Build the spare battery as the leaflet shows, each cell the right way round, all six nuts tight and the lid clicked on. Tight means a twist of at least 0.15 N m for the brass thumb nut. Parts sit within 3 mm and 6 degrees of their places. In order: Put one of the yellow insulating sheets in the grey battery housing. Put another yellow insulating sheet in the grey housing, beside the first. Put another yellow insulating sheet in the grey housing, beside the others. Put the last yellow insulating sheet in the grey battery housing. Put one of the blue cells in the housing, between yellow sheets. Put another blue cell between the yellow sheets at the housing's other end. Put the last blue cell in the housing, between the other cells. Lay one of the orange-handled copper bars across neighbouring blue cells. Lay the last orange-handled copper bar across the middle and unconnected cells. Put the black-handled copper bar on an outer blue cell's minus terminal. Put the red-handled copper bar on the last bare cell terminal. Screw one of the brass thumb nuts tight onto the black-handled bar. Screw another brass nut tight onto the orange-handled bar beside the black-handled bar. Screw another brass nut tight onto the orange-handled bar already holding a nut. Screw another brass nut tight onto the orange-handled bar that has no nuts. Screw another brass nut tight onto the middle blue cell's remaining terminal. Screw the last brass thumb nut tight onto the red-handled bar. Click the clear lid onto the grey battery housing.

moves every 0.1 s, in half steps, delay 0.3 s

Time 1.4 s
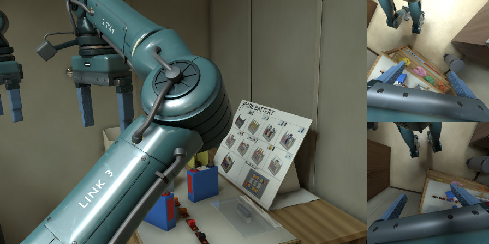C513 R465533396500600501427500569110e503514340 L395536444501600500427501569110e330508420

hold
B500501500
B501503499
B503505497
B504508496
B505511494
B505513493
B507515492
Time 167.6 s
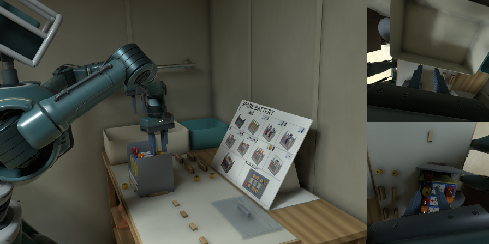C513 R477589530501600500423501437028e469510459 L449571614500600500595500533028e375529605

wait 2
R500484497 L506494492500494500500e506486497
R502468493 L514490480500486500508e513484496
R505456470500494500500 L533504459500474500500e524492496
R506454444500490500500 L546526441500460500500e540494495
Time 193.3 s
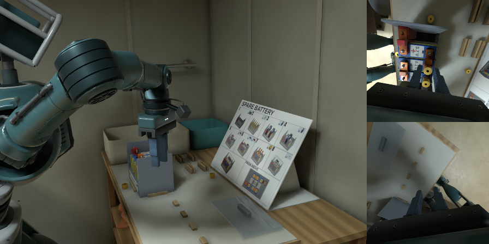C513 R484571454499600500457500410028e465507382 L473589539500600502592499540028e417522587

L501500499500390500500e499482493
L501500499500392500500
L499498499500392500500
L500500500501392499500e497480491
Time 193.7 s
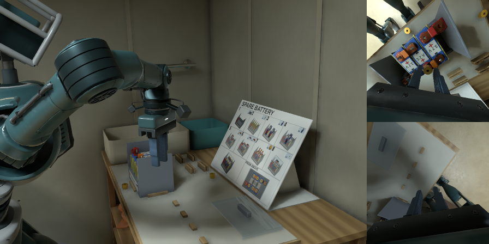C513 R484571454499600500457500410028e466507382 L473589539500600502531498595028e417519586

L501500499500392500500
L500500497500392500500e499478490
L500500500500390500500
L500500500500390500500e497478489
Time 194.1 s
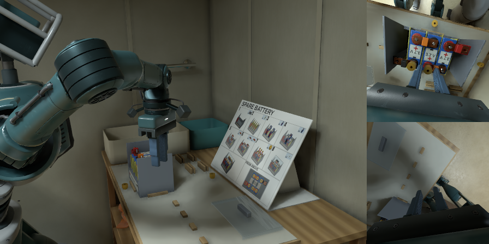C513 R484571454499600500457500410028e465507382 L473589539500600503451498587028e416515584

L500500500500392500500
L501500499500392500500
L501500499500400500500e500476486
L500500500500438500500
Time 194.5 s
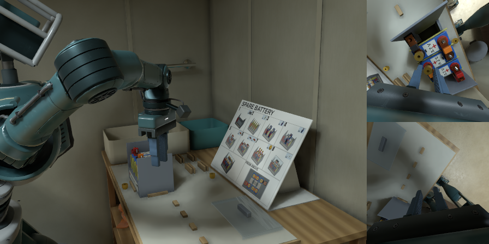C513 R484571454499600500457500410028e465507382 L473589539500600502405499532028e416512582

L499500499500478500500
hold
L500500500501502499472
hold
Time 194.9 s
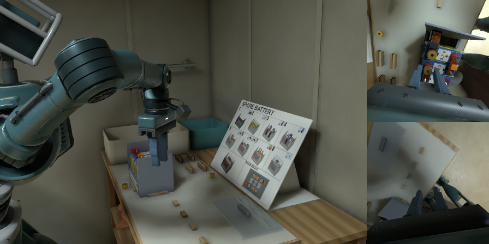C513 R484571454499600500457500410028e466507382 L473589539500600502407501464028e416507579

hold
hold
hold
hold
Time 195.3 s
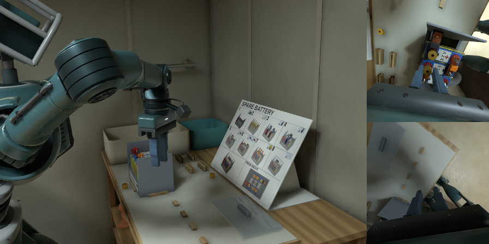C513 R484571454499600500457500410028e466507382 L473589539501600503407502464020e416507579

L500500500499546501500
L500500500499592501500
L499500501500608500500e500522514
L500500503500608500500
L501500501500608500500e500520511
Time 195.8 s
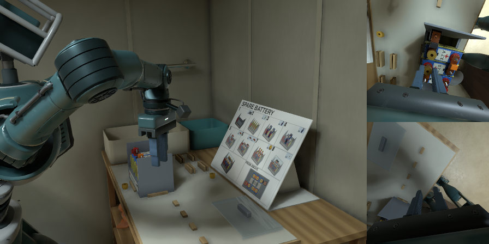C513 R484571454499600500457500410028e466507382 L473589538500600502401500488019e417510581

L501500501500610500500
L501500501500608500500e501520510
L501500501500610500500
L503500500500610500500e501514507
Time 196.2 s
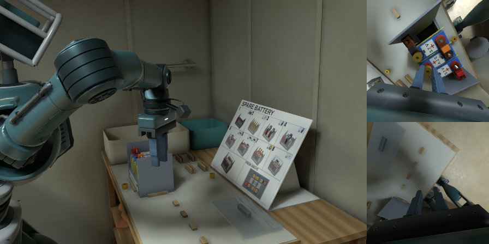C513 R484571454499600500457500410028e465507382 L473589538500600502424499565019e416515584

L504500501500608500500
L504500501499608499500
L501500501499610499500e498514507
L503500500499610499500
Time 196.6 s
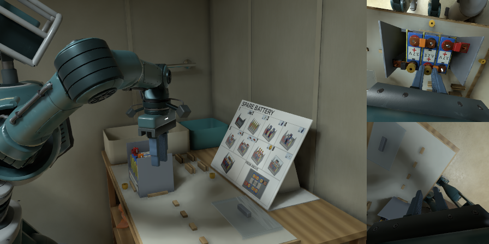C513 R484571454499600500457500410028e466507382 L472589539500600503498497600019e417518586

L503500500500610500500
L501500499500608500500e501514504
L500500500500608500500
L500500500500610500500e500510503
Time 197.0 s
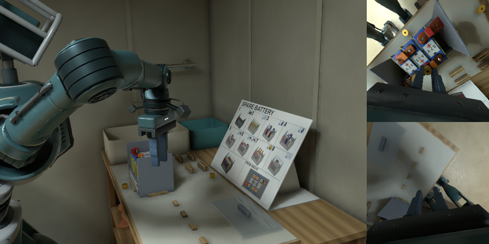C513 R484571454499600500457500410028e466507382 L473589539500600502573498569019e417522587

L500500500499610501500
L499500499499610501500e500510503
L497500500500608500500
L497500500500608500500
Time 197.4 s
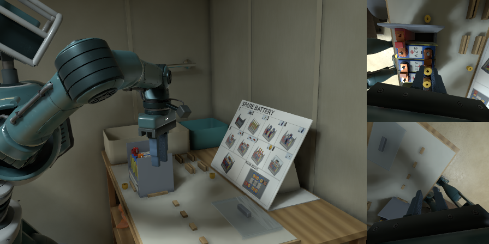C513 R484571454499600500457500410028e465507382 L473589539501600502600500492019e417525588

L497502500500610503500e501508501
L496502501500610503500
L496502501501610501500
L496502501501610501500e500508503
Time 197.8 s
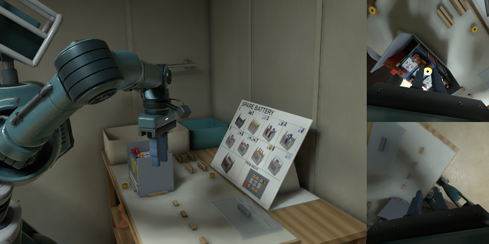C513 R484571454499600500457500410028e465507382 L473589539501600502562501421019e417527589

L494502503500602503515
L496502504500562503509
L499500501501522501500
L500500500
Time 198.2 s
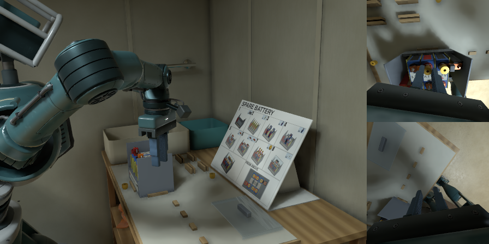C513 R484571454499600500457500410028e465507382 L473589539501600502483502401019e417530589

L500500500
hold
hold
L500498500500452500500
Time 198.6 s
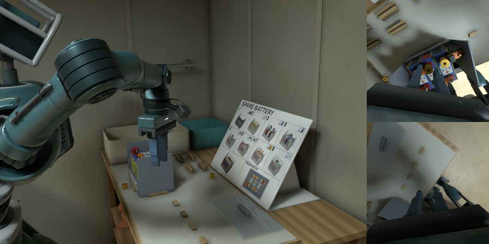C513 R484571454499600500457500410028e465507382 L473589539500600503465502406028e417530589

L500498500500406500500e499488499
L500498500500392500500
L501498499501392499500
L501500499501392499500e499484496
L500500497500390500500
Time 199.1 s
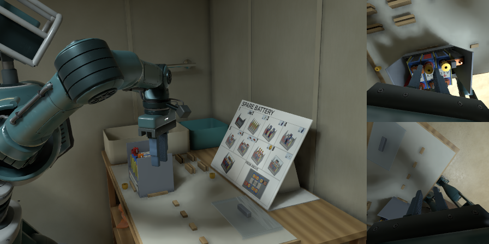C513 R484571454499600500457500410028e466507382 L473589539500600502510502400028e417528589

L499498499500390500500
L500500500500392500500e499490499
L500500500501392499500
L501500499501392499500e499484496
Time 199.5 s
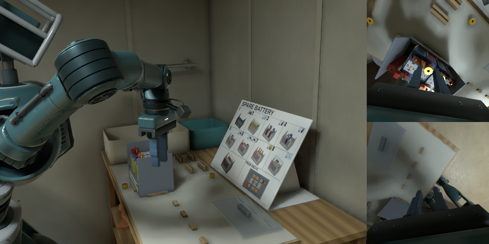C513 R484571454499600500457500410028e465507382 L473589539500600502580501440028e417526588

L500500500500392500500
L500500500500392500500e499486496
L500500500500390500500
L501500499500392500500e499484496
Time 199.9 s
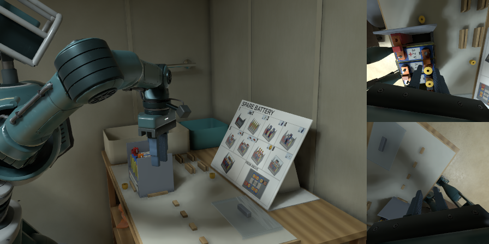C513 R484571454499600500457500410028e465507382 L473589539501600503598499519028e417523588

L500500500500392500500
L499500499500390500500
L500500497500390500500e499482493
L501500499500392500500
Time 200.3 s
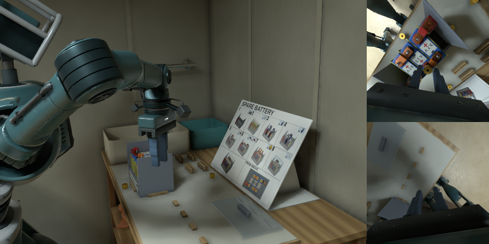C513 R484571454499600500457500410028e466507382 L473589539500600502552498585028e417520586

L500500500500392500500e497480491
L500500500500392500500
L499498499500392500500
L501500499500392500500e499478490
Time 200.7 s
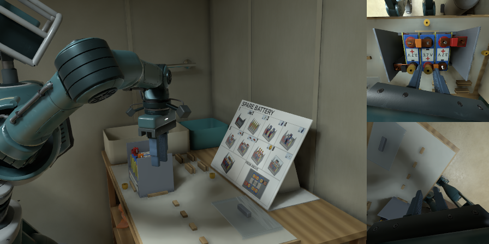C513 R484571454499600500457500410028e466507382 L473589539500600502472498596028e417516585

L501500499500392500500
L501500499501390499500
L499502499500392500500e497478486
L499502499500400500500
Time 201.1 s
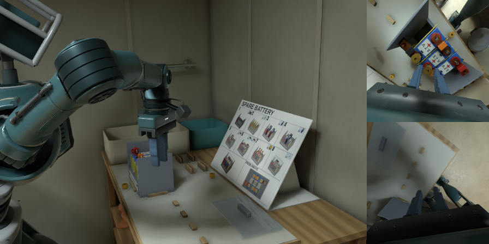C513 R484571454499600500457500410028e466507382 L473589539500600502410499544028e417512582

L500500500500438500500
L500500500500478500500
hold
L500500500500502500472
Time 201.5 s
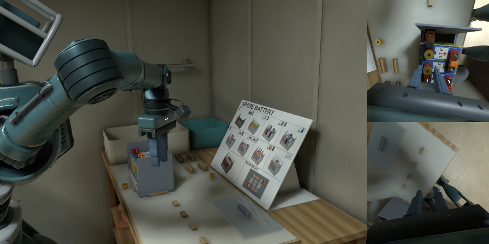C513 R484571454499600500457500410028e465507382 L473589538500600502405501469028e416508580

hold
hold
L500500500500500500500
hold
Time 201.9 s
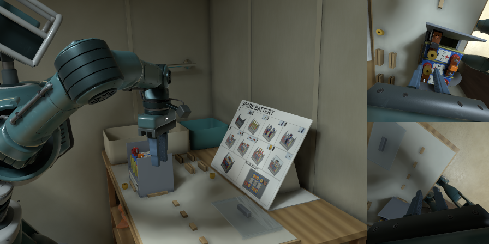C513 R484571454499600500457500410028e465507382 L473589539500600502406501466021e416508580

hold
L499500501500544500500
L499500501500588500500e500516511
L499500501500602500500
L500500500500602500500
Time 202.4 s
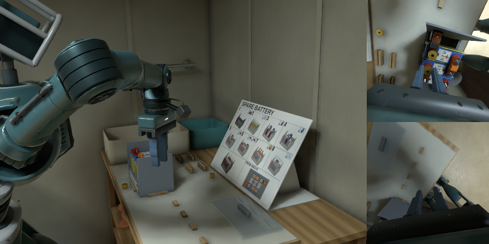C513 R484571454499600500457500410028e465507382 L473589539500600502405501470020e416508580

L501500501500604500500e500518511
L501500501500604500500
L501500501500604500500
L501500501500604500500e500516508
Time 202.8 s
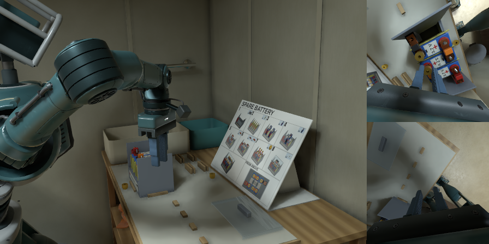C513 R484571454499600500457500410028e465507382 L473589538500600502411499545020e416513583

L501500501500604500500
L501500501500602500500e501514507
L503500500499604499500
L503500500499604499500e500514506
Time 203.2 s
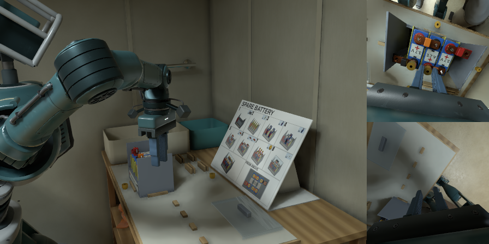C513 R484571454499600500457500410028e465507382 L472589539500600502480498598020e417518585

L503500500500604500500
L503500500500604500500
L501500499500604500500e501512504
L501500499499604501500
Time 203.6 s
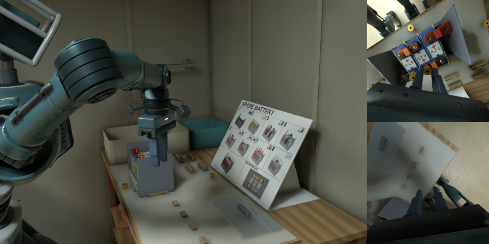C513 R484571454499600500457500410028e465507382 L473589539500600503556498583020e417521587

L501500499499604501500e500508503
L500502500499602501500
L499502501500604500500
L497500500500604500500e499508504
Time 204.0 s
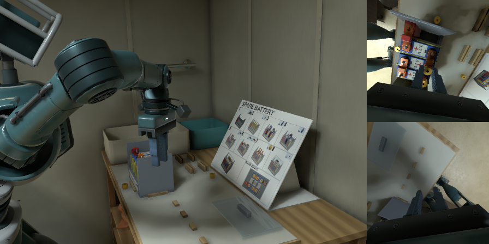C513 R484571454499600500457500410028e465507382 L473589539500600502598499518020e417524588

L497500500499604501500
L496502499500604503500
L497502500501604501500e501508501
L496502501501604501500
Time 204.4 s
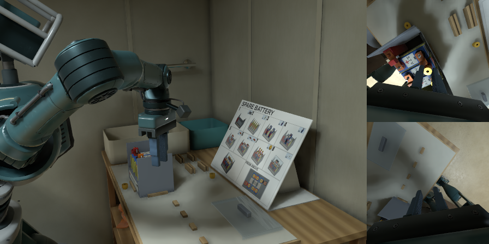C513 R484571454499600500457500410028e465507382 L473589539501600502582500443020e417526589

L496502501501606501500
L494502503501598501500e501508501
L497502503501562501500
hold
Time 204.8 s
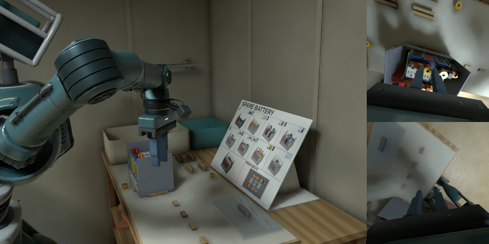C513 R484571454499600500457500410028e465507382 L473589539501600502527502404021e417528589

hold
L500500503500500500500
hold
L500500503500504500500
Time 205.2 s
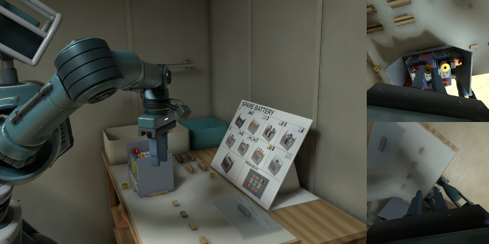C513 R484571454499600500457500410028e466507382 L473589539501600502490502401019e417529589

L500500503500526500500
L500500503501546501500
L499500504501536501500
hold
hold
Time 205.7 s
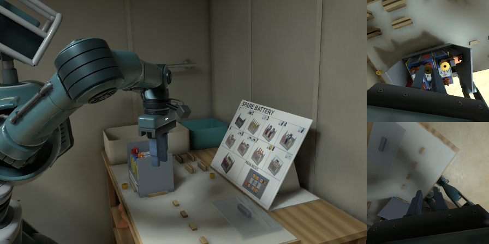C513 R484571454499600500457500410028e466507382 L473589539500600502472502404019e417530589

L501502504501502499514
L501502504501502499509
hold
hold
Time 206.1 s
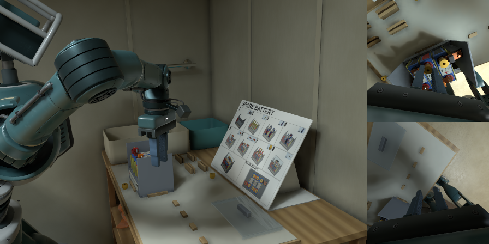C513 R484571454499600500457500410028e466507382 L473589539500600502467502406019e417530590

hold
hold
L499484501
L497468506501494501508
L490460524501468501500e480476508
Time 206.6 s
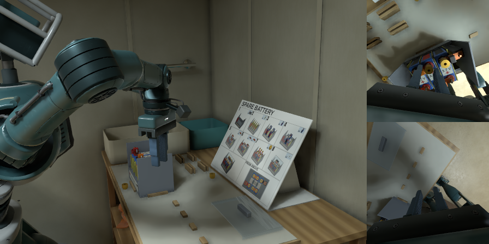C513 R484571454499600500457500410028e466507382 L473590539501600502466502406028e417530590

L481464546503440500500e464476518
L474480565506422500500e453486526
L469496572506412500500e447494529
L469504575506410500500e447500529
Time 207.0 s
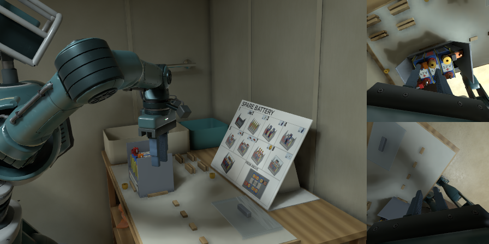C513 R484571454499600500457500410028e466507382 L470582545500600504490504401036e412526592

L468504576507408499500e447502526
L468504576507408499500e447502523
L469504575507408496500e452504519
L471508576509408494500
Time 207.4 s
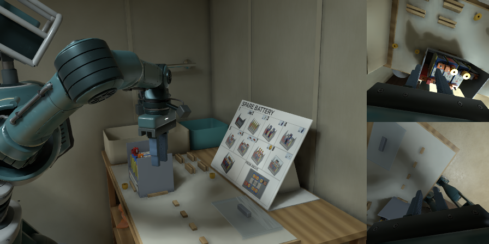C513 R484571454499600500457500410028e465507382 L465582559498600507548507412036e404526597

L469514575509408494500
L469528575509410494500
L469546572509412494500e459518512
L475566561509424494500
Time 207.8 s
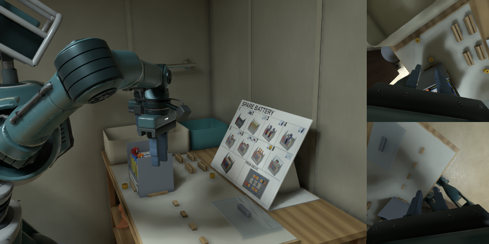C513 R484571454499600500457500410028e466507382 L458583576497599510593506465036e392527602

L480580548507442496500
L484588532506460497500
L491586517503476497500
L496564507501490499500
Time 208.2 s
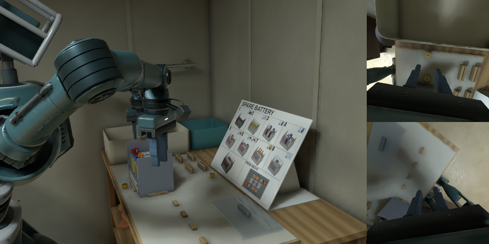C513 R484571454499600500457500410028e465507382 L451597591495599513595501530036e382534605

L499540504
L500520500500500500500
L500508500
hold
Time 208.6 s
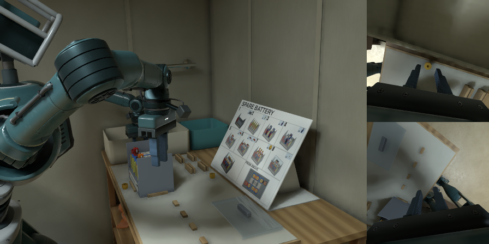C513 R484571454499600500457500410028e465507382 L450612594494599514591499540036e382538605

L500500500
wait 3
L500510500
L500520500
L501524501
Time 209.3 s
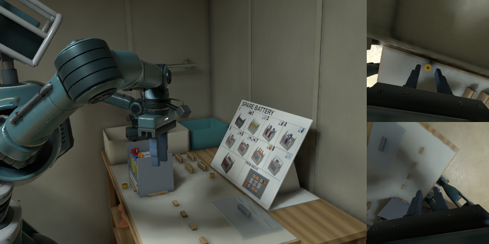C513 R484571454499600500457500410028e465507382 L450613594494599514591500540036e383539605

L500522500e507500499
L500514500
hold
hold
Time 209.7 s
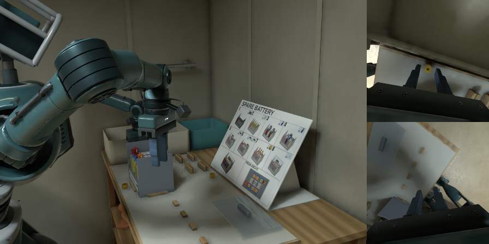C513 R484571454499600500457500410028e465507382 L450617594494599514591500540036e384540605

L500500500500500500464
hold
hold
hold
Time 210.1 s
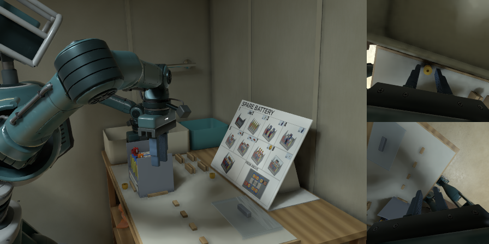C513 R484571454499600500457500410028e465507382 L450618594494599514591500540035e384540605

hold
hold
L500482497499496499500
L503464492500484497500
L510450476499454493500
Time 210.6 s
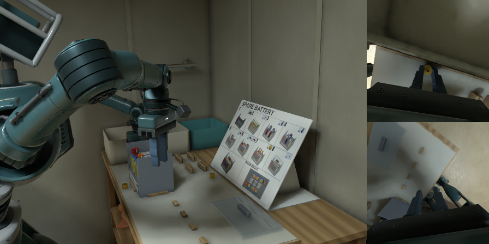C513 R484571454499600500457500410028e465507382 L450618594494599514591500540020e384540605

L517440461497424489500
L520436452497408489500e514474495
L522436451496404490500
L522438451494402491500
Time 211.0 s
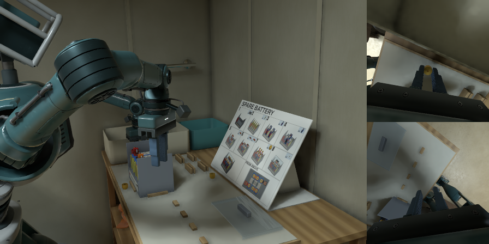C513 R484571454499600500457500410028e465507382 L452610590496599512578496562020e384537605

L523438449494402491500
L522438451493402493500e519470490
L522436451493402493500
L522436451493402496500
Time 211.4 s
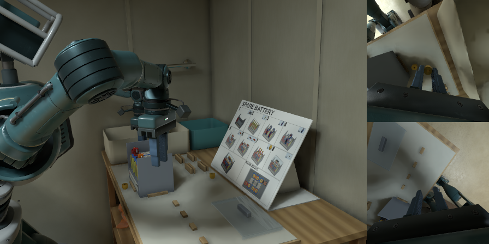C513 R484571454499600500457500410028e465507382 L456596580498600506516494599020e388532604

L520438449492402497500
L522438451490402498500e520464483
L522440451489400500500e520460480
L522446451489400503500e520464480
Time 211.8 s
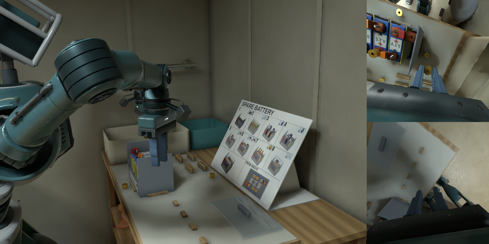C513 R484571454499600500457500410028e465507382 L461581568501600501444500583020e393525601

L522458451489402503500e521470482
L520486452487404504500e521476482
L519518454489408506500
L515554463491430506500
